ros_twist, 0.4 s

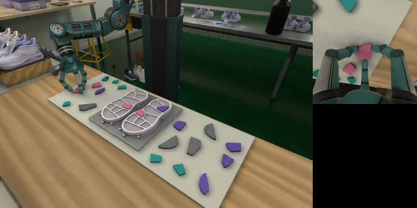R 486 -168 845, 0 0 -100, -48 -88 0, 44, tips 0 -30 153, 27 16 152, -26 15 153. Base. Camera 1033 469 1300, -74 -33 -59, -40 92 -1

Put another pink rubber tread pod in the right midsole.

twist: {linear: {x: 0.000, y: 0.000, z: 0.000}, angular: {x: 0.00, y: 0.00, z: 0.00}}
gripper: {position: 0.026}
thumb: {thumb_x: 0.000, thumb_y: 0.029, thumb_z: 0.000}
index: {index_x: -0.023, index_y: -0.013, index_z: 0.000}
middle: {middle_x: 0.024, middle_y: -0.012, middle_z: -0.001}
cmd_vel: {linear: {x: 0.000, y: 0.000}, angular: {z: 0.000}}
